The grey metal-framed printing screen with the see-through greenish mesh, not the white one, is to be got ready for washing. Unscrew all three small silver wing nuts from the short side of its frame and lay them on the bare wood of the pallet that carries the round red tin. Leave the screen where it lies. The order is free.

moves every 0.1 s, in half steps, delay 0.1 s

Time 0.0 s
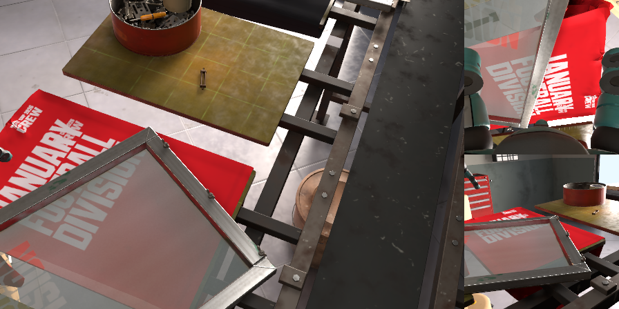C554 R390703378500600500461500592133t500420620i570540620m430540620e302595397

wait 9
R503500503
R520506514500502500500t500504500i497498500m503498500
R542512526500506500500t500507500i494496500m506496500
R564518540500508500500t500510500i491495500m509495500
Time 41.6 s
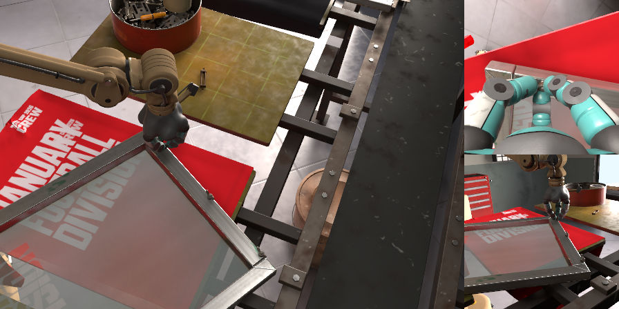C554 R473736430500600500555500416009t500484617i512507619m488507620e375643413

R501500501500390500500m508494493
R503502500500390500500i498499498m504496497
R501502501500388500500t499503498i497498498m504496497
R500502500500388500500m504495496
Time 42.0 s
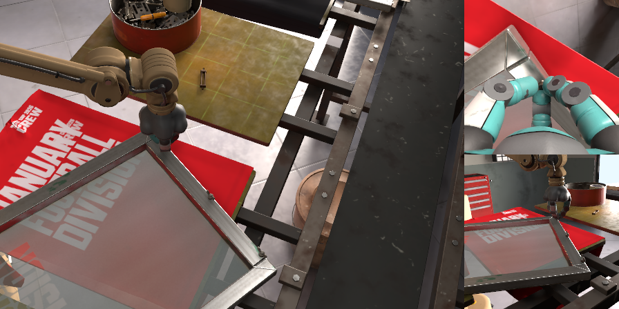C554 R473736430500600500598500482006t500484617i511507619m491505618e375643413

R500502500500390500500m504495496
R501502501500390500500t499503498m504495496
R501502501500390500500t499503498i498498498m504495496
R503502503500390500500t499503498m504495496
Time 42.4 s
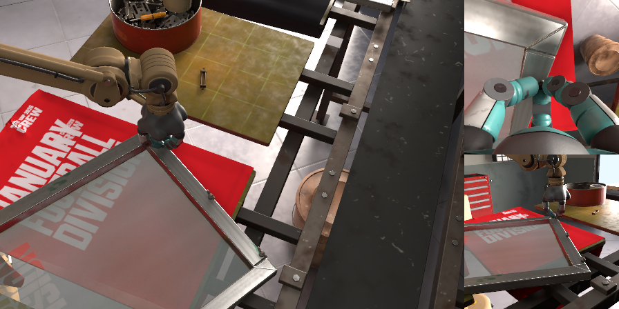C554 R473736430501600500581500559005t500485616i511506619m491505618e375642413

R503502503500390500500m504495496
R503502503500388500500m504495496
R500502503500388500500t499503498i498498499m504495496
R499502501499390501500t499503498i498498499m504494496
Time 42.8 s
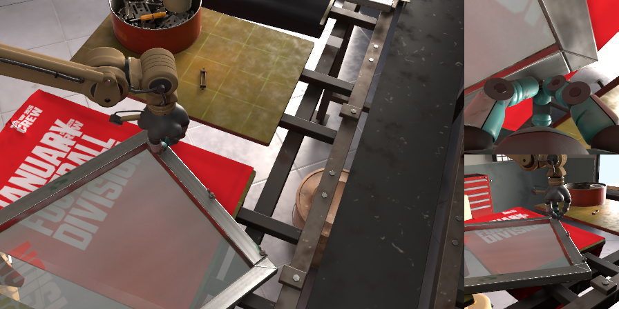C554 R473736430501600500513500599005t500485616i511507619m491505618e375642413

R499502501499390501500t499503498i498498499m504494496
R501502501500390500500t499503498m504494495
R500502500500390500500t499503498i499498498m504494495
R499502501497390500500t499503498i499498498m504494495
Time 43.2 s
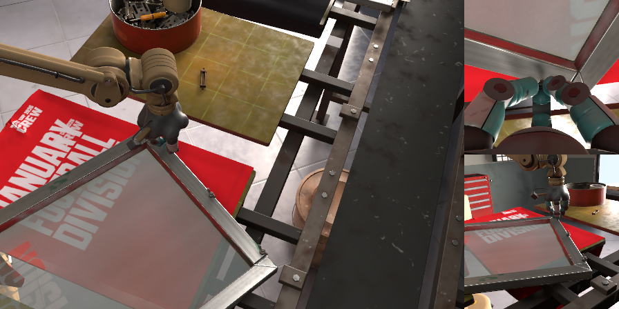C554 R473736430501600501437500578005t500485616i511506619m491505618e375642413

R499502501497390500500t499503498i499498499m504494495
R499502501500388500500t499503498i499498499m504494495
R497502500500396500500t499503498i499498499m504494496
R497502500500434500500t499503498i499498499m504494495
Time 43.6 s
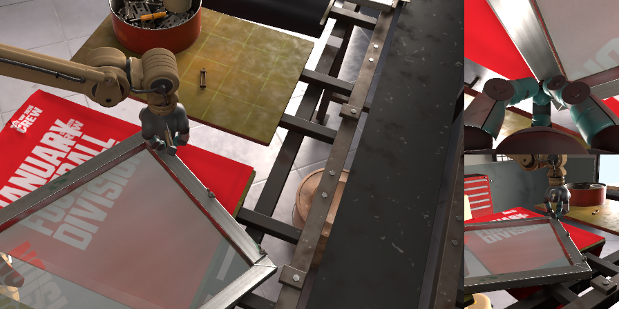C554 R473736430501600501400501510005t500485616i511507619m491505617e375642413

Rt499503498i499498499m504493495
Rt499503498i499498499m504493495
Rt499503498i499498499m504493495
R497502500497500500500t499503499i500499500m503495497
Rt500501500m501498499
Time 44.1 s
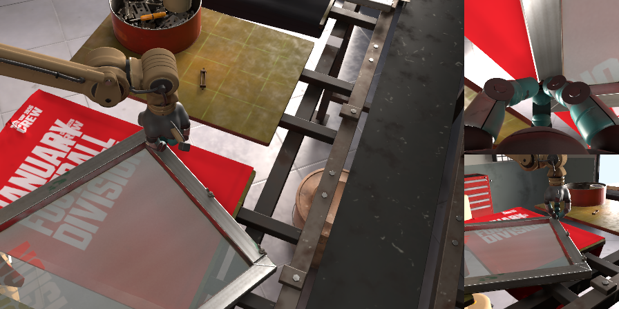C554 R473736430500600501400500499005t500485616i511507619m491505617e375642413

Rt500499500i501500499m499500499
R499504499i502501498m498501498
Rt500499500m498501498
R499504499t500498500i503501499m498501499
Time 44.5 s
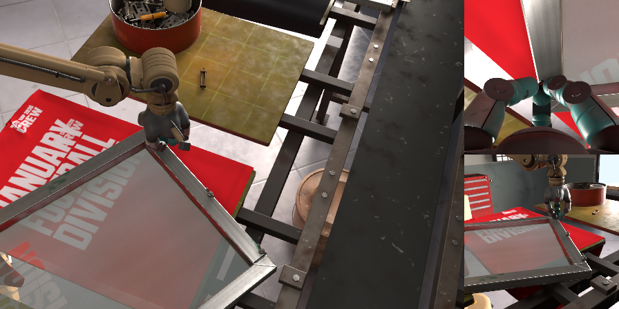C554 R473736430500600500400500498007t500484616i512507618m489506617e375643413

R499504499500508500500t500496500i504502499m496502499
R500502500500546500500t500490501i510506500m490506501
R500502500500586500500t500483502i516509501m483510502
R499500501500606500500t500487503i518510502m482511504
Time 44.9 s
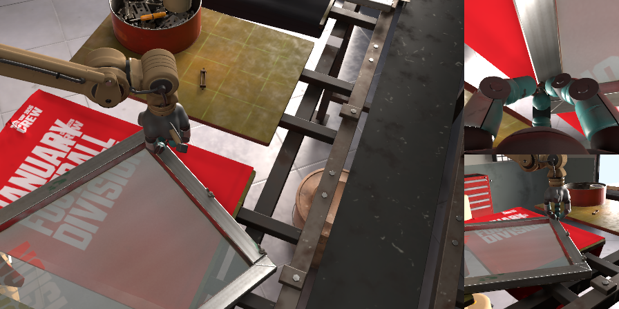C554 R473737430500600500402500520019t500478617i517510617m485509616e375643413

R499498501500610500500m489506503
R500498500500610500500i505503502
R499500499500610500500i500500501
R499500499500610500500i497499501m500500501
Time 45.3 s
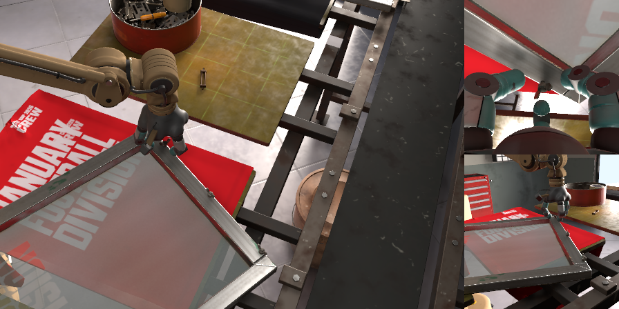C554 R473737431500600500438500579046t500468619i531518619m472516619e375643413

R500498500500610500500
R500498500500610500500
R500500500500610500500
R500500500499608499500
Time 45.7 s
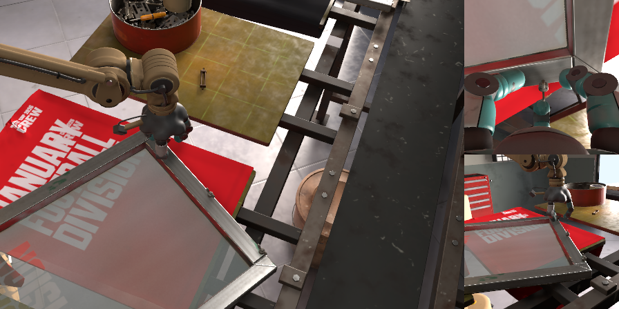C554 R473737430500600499524501597045t500467619i529517620m472516620e375643413

R500498500499608499500
R499498499501610499500
R499500499501610499500
R499500499501610499500
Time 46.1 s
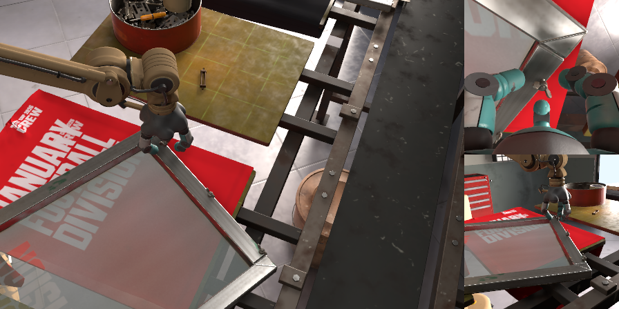C554 R473737430500600499587500550045t500467619i528516620m472516620e375643413

R500498500500608500500
R500498500500610500500
R500500500500610500500
R500500500501610499500
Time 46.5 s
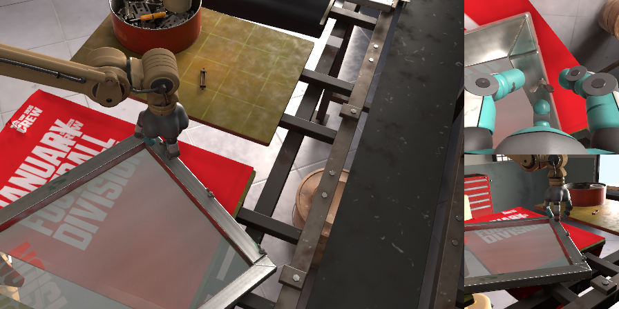C554 R473737430500600499596500472045t500467619i528516620m472516620e375643413

R499498499501610499500
R499498499499608499500
R500500500499608499500
R499500501501608499500
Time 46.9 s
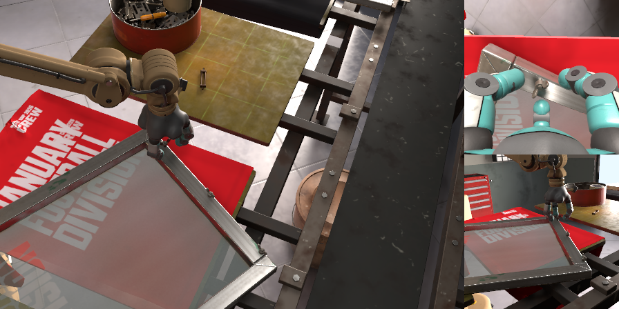C554 R473737430500600499547499411045t500467619i528516620m472516620e375643413

R499498499501610499500
R499498499500610500500
R500500500500602500500
R500500500500564500500
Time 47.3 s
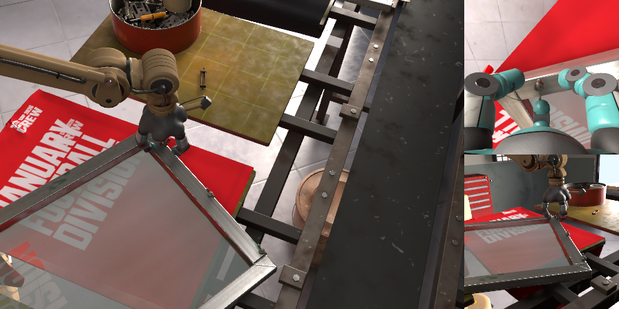C554 R473737430500600499469499405045t500467619i528516620m472516620e375643413

R500498500500524500500
hold
hold
R499500501499500499500t500501500i499499500m502499500
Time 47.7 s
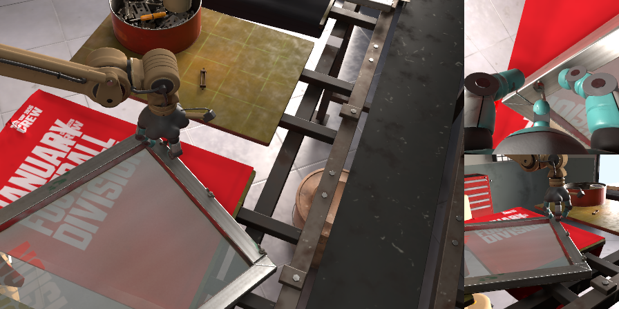C554 R473737430500600499451499413045t500467619i528516620m472516620e375643413

Rt500505500i496497500m505497500
R497498500501502499500t500508500i493496500m507496500
Rt500511500i490494500m509495500
R500498500500502500500t500511500i489494503m510494503
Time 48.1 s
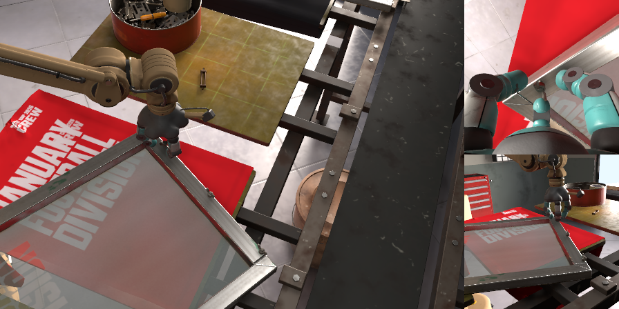C554 R473737430501600500450500413032t500474620i523514620m477513620e375643413

R500498500500502500500t500505500i493496502m506497501
Rt500505500i494497501m506496501
R499500499500502500500t500502499i494497497m506497497
Rt500504497i493496494m508495494
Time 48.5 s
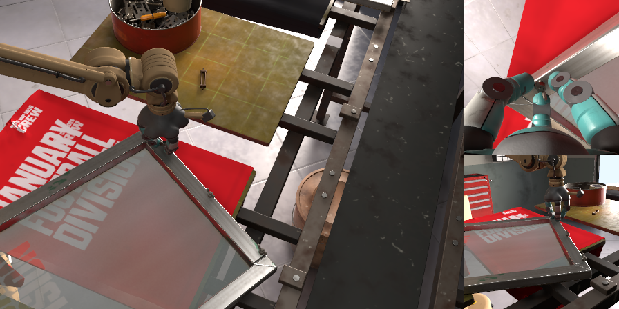C554 R473737431501600500449500414019t500480620i516509623m482510623e375643413

R500498500500494500500t500503497i495497495m506496495
R500498500500456500500
R500498500500416500500t500502498i496498497
R499496501500394500500t500502499i495497497m505497497
